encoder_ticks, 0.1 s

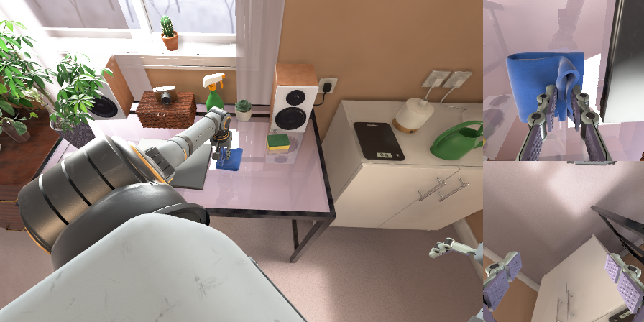R joints 25 0 90 0 -115 0, 532 -216 1015, 0 0 -100, 0 100 0, 106. L joints 9 38 60 37 -71 22, 436 527 828, 6 6 -100, -63 77 1, 19. Torso joints 868. Camera 104 55 1592, 39 43 -82, 73 -68 0
2338,2048,3069,2048,738,2048,106,2147,2477,2733,2465,1246,2293,19,868

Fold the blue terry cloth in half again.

2338,2048,3070,2047,737,2048,106,2124,2504,2754,2495,1242,2290,47,868
